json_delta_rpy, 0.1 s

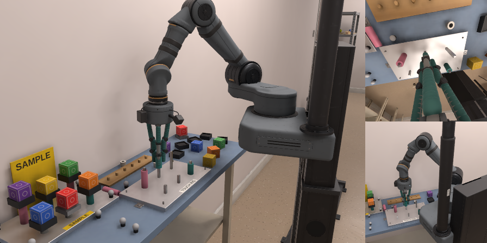R 426 134 84, 0 0 -100, 34 -94 0, 19. Base. Camera 46 1133 543, 27 -92 -29, -96 -28 0

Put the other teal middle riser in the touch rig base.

{"arm": {"position": {"x": -0.4, "y": -0.2, "z": -10.5}, "grip": 0.00}}
